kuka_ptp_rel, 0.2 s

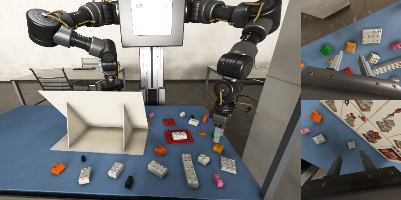R joints 76 27 -124 135 -68 -37 -30, 276 -218 132, 0 0 -100, 70 -71 -1, 52. L joints 79 25 -125 81 -49 -3 17, 523 256 69, 0 0 -100, 76 -65 0, 46. Torso joints 906. Base. Camera 996 -26 436, -92 1 -38, 2 100 -2

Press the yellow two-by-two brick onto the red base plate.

R: PTP_REL {A1 -0.08, A2 -0.09, A3 -0.04, A4 -0.03, A5 -0.02, A6 -0.10, A7 0.08}
L: PTP_REL {A1 -0.69, A2 0.43, A3 1.48, A4 -0.33, A5 -0.96, A6 -0.52, A7 -0.88}
